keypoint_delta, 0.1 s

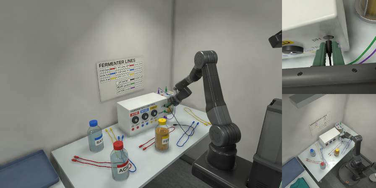R 209 594 1350, -56 69 46, 78 26 57, 12. Base. Camera 1537, -1 33 94, 100 3 0

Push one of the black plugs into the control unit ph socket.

R498500502510503508491496494 B500500500
